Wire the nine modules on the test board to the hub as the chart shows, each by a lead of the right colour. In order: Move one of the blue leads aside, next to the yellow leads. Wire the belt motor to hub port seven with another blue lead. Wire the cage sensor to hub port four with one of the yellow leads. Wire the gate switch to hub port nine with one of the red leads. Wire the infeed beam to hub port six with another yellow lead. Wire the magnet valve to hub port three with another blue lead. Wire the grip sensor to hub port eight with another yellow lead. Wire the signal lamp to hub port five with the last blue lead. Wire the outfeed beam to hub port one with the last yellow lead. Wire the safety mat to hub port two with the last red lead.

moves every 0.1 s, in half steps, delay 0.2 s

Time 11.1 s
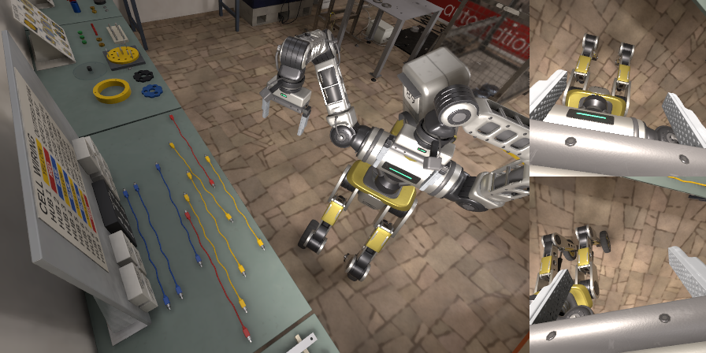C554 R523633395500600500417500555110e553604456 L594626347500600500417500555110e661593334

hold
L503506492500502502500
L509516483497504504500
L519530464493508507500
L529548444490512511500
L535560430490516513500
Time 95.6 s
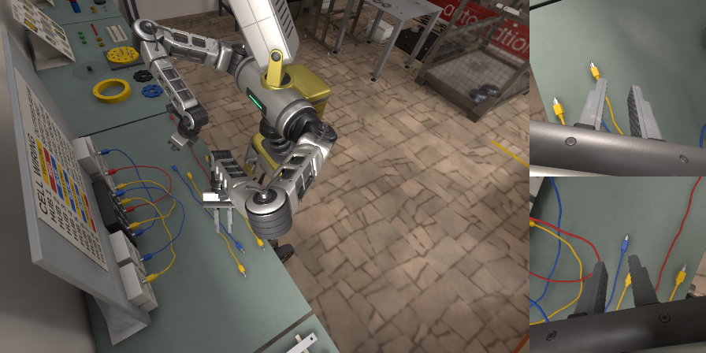C554 R434687416455586524545499589026e418606454 L485691334509576436401511500025e510617312

R554570546500538502500 L566558522499462506500
R554568544500538502500 L566560522499462508500
R554568542500538500500 L563562524497464508500
R553566538500536500500 L559560525499464508500
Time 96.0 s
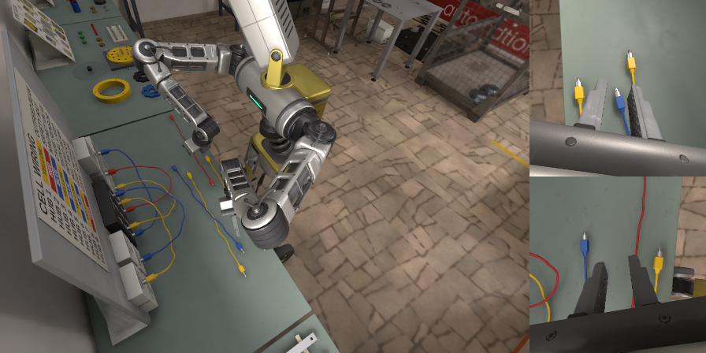C554 R445702427462585536568499573026e417618447 L500703339523576439404506471025e509628311

R542552528500530502500 L545548521499472506500
R530536519500520502500 L532534515499482504500
R515518510500510500500 L515518508500490502500
L504504503
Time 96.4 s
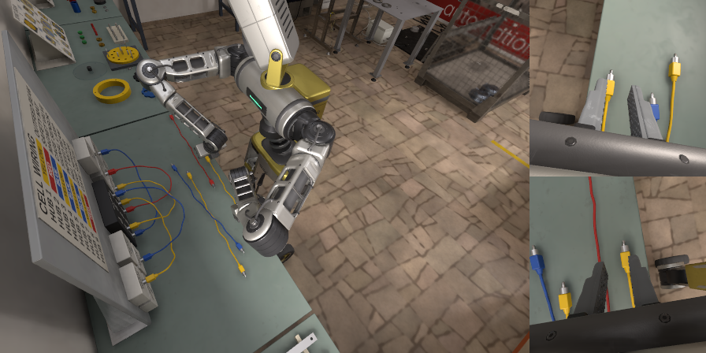C554 R455715434471585544584500554026e418632443 L511715343532576444413500450025e510640311

hold
hold
R490522513 L506522487
R484544524 L512544475
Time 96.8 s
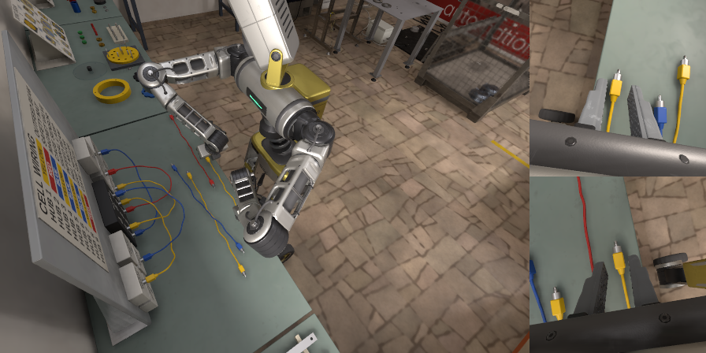C554 R456716435472585545585500552026e418634442 L512716344534577445415500448025e511642311

R489546519 L511546481
R495538505 L505538493
R498526500 L500526498
R500516500e501518504 L500516500
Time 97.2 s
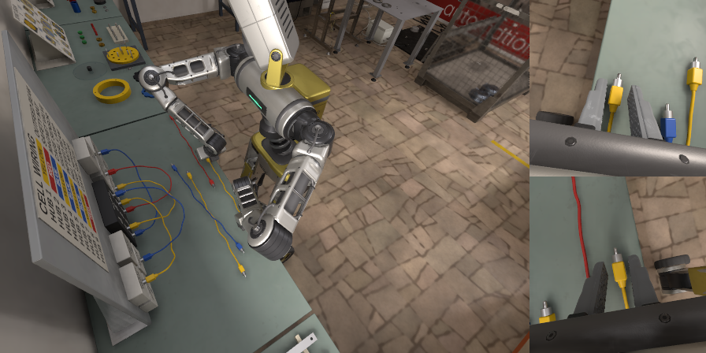C554 R454724438472585545585500552026e417638445 L514724340534577445415500448025e513645311

R500508500 L500508502
hold
hold
R502500500500500500475 L500500500500500500475
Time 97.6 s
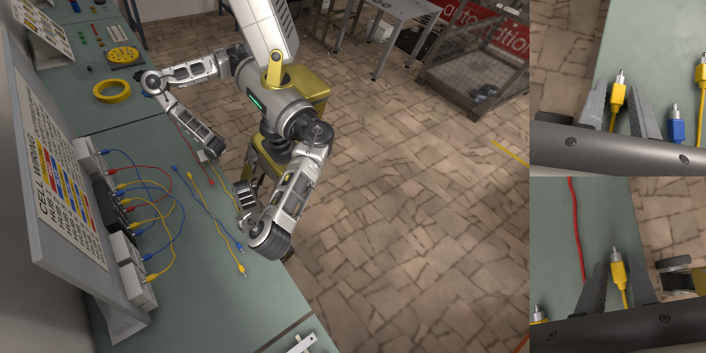C554 R454728438472585545585500552026e418642445 L514727340534577445415500448025e513647312

hold
hold
hold
hold
hold
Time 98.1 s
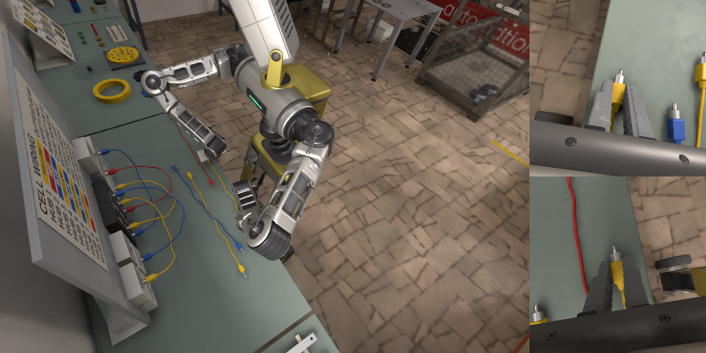C554 R454728438472585545585500552013e418642445 L514727340534577445415500448013e513647312

R501486496 L498492498
R501468494 L496482497
R502442488502496500500 L490466497502506502500
R501420480502488498500 L483454493501512504500
R493408467504478499500 L470450485501522508500
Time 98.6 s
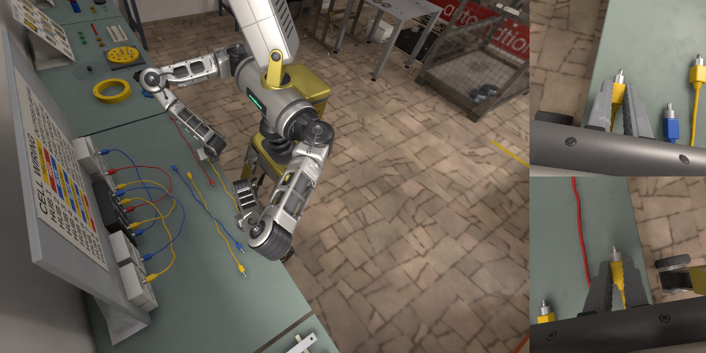C554 R454723438472585545585500552013e417640445 L514725340533577445414500448013e513646311

R482410455506468499500 L459452480502530510500e505446491
R476424446508464499500 L451462473502536512500
R468440441508464499500 L448474468502536512500
R465456436508464499500 L446488468502536514500
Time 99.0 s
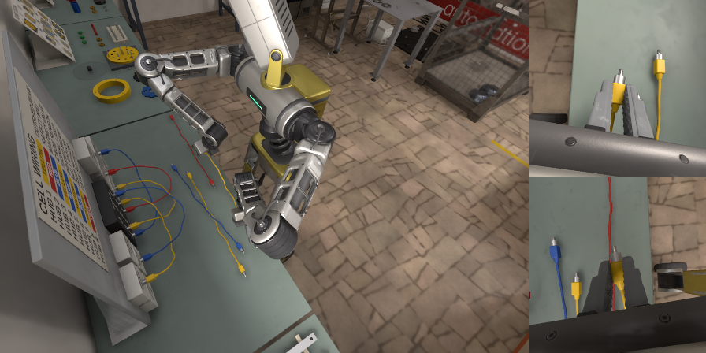C554 R452704429465584542574497568013e417627443 L506714337517580442406495465013e515637309

R463466436506462499500 L446498468504536515500e549490481
R461472436506462499500e505486495 L446500468504536513500e570508478
R461472434506464499500e512474486 L446500468504536515500e577514483
R463474434506464499500 L446500470502536514500e575516485
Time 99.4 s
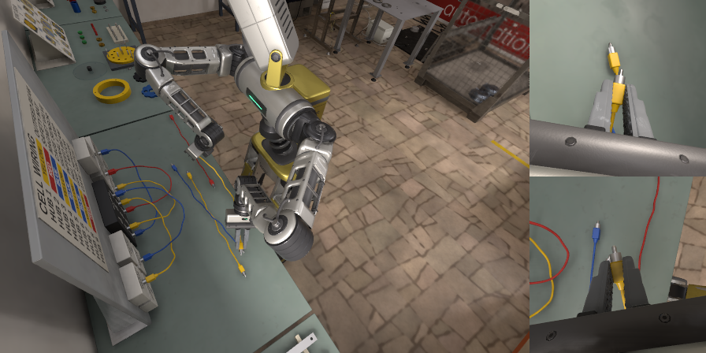C554 R445695416455582535552492585013e420618439 L495712330493581442401486491013e522630305

R463474434506462499500 L448502470502536514500e572516490
R463474434506462499500 L448502470504536515500e578516493
R463472434506462499500 L448500470504536515500e575514497
R463474434506462499500 L448500470504536513500e561508501
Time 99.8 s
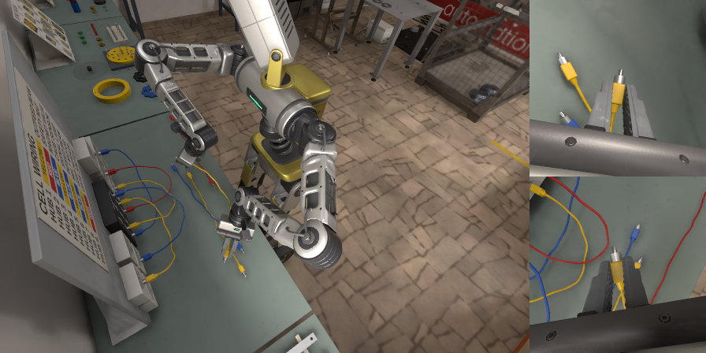C554 R436689401447581526527487595013e422613436 L483712323470581449405475517013e538633302

R463474434506464499500 L448498472504536513500e548504503
R463474434504464499500 L447498474504536515500e542506504
R466472432506462499500 L449500474504536515500
R466472432506462499500 L449500474504536515500
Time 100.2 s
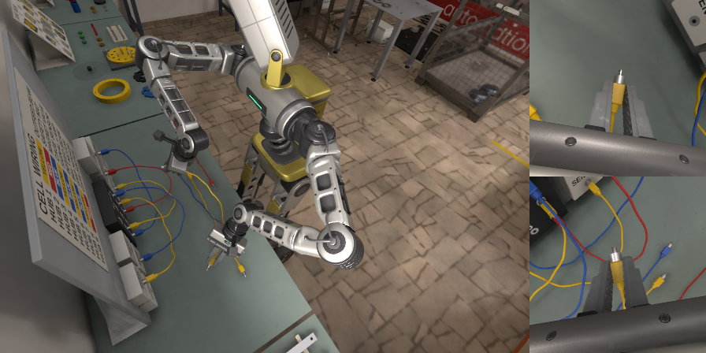C554 R429683387443581515500482598013e425609435 L472712316450578462415466541013e551635302

R466476432506464499500 L449500474504536515500e514502502
R465478434506464499500 L449500476504536513500e508514503
R467486434506462499500 L451500477504536513500e498514502
R466510440506462499500 L451500477504534513500e482500497
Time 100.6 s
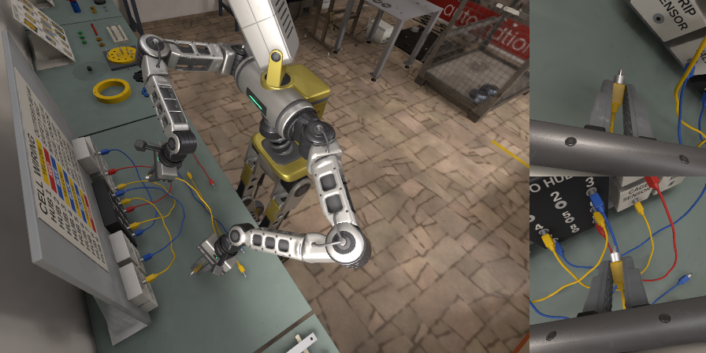C554 R421677372441581503473477594013e426607433 L460712310434572479433457561013e556635303

R465540448504468499500 L451500479502530512500e468492495
R469572463502480498500 L454500481501520508500e460494496
R475594478 L462504484e460500498
R479608489 L471506488
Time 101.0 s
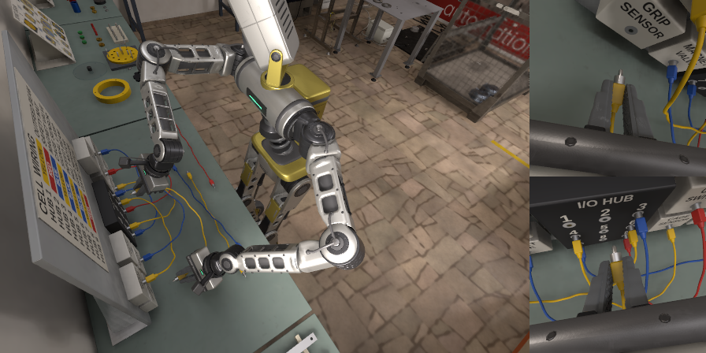C554 R414682360443582491451474583013e427611430 L450712305425566498454450573013e552636302

R482610495 L477508493
R486606500 L481508493
R488596500 L483506493
R490570501 L487504494
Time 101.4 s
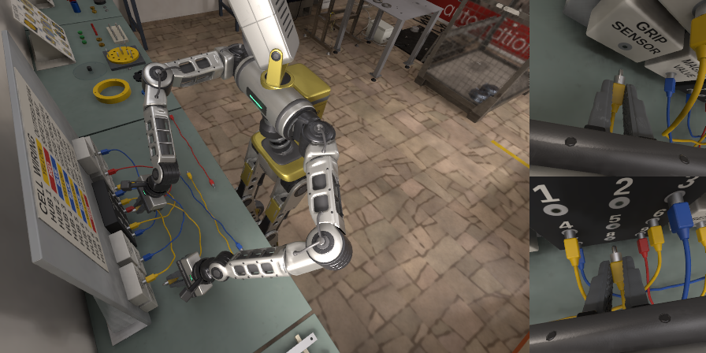C554 R409704357443582491449474582013e427624426 L444713303425566499455450574013e545636302

R496542501 L490502497
R500520502
hold
hold
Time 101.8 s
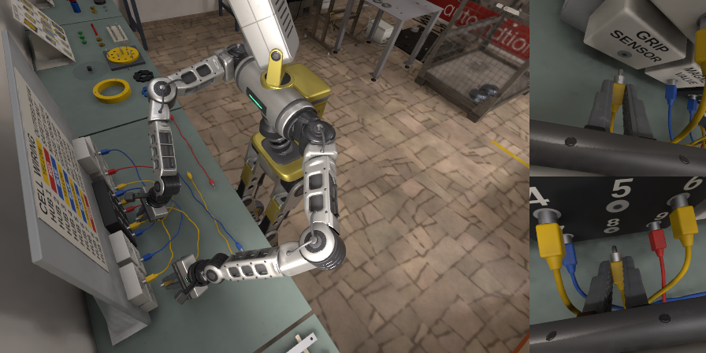C554 R407717357443582491449474582013e429634423 L441714302425566499455450574013e541636302

R500500500
R498500500 L498502500
R489500494 L490502497
R479500491500500502500 L483500491
R479500491 L481500489
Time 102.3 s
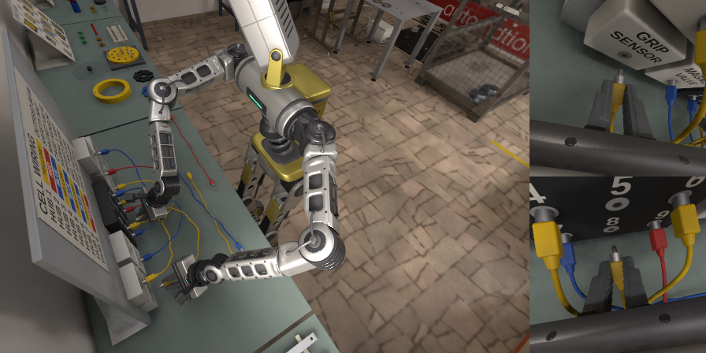C554 R407718357443582491449474582013e429635423 L441714302425566499455450574013e541636302

R483500491 L483500489
R485500490 L485498490
R485500490 L485500492
R483500491 L485500490
